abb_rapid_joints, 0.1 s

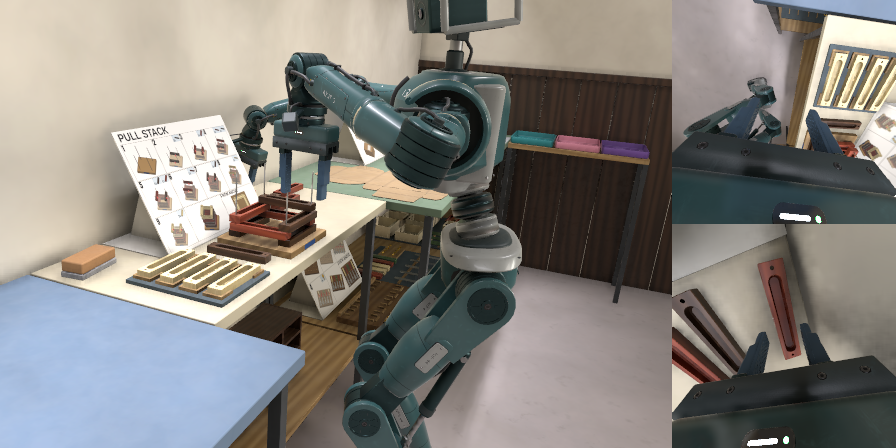R joints 92 43 -110 69 -91 64 140, 601 -345 51, 20 -8 -98, 91 -36 22, 45. L joints 91 86 -69 134 106 -106 -62, 290 330 225, 0 0 -100, 93 -37 0, 66. Torso joints 364. Base. Camera 108 1356 493, 11 -95 -30, -99 -13 6
T_ROB_R: MoveAbsJ [91.8,43.3,-110.3,69.0,-91.5,64.3,139.6], vmax, fine, tool0;
T_ROB_R: g_MoveTo 45.0;
T_ROB_L: MoveAbsJ [90.6,86.1,-68.7,133.6,105.6,-105.6,-61.9], vmax, fine, tool0;
T_ROB_L: g_MoveTo 65.8;
Set_torso [364.0];
Set_base [0.0,0.0,0.0];

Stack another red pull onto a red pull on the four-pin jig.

T_ROB_R: MoveAbsJ [90.9,42.9,-110.3,67.6,-91.4,63.6,139.3], vmax, fine, tool0;
T_ROB_L: MoveAbsJ [90.6,86.0,-68.7,133.6,105.6,-105.6,-61.8], vmax, fine, tool0;
